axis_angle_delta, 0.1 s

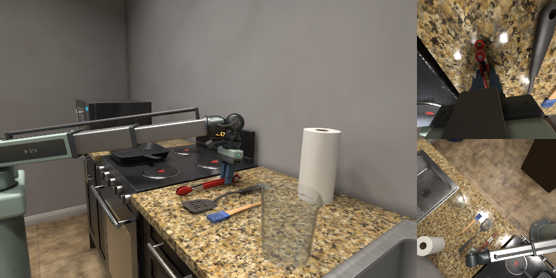R 777 -537 18, -13 0 -99, 0 -100 0, 17. Camera 197 -1242 350, 56 80 -19, 82 -57 2

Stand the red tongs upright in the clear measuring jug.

position: 0.0 0.0 0.0; rotation: 0.33 0.56 -0.76 0.1; gripper: 0.0
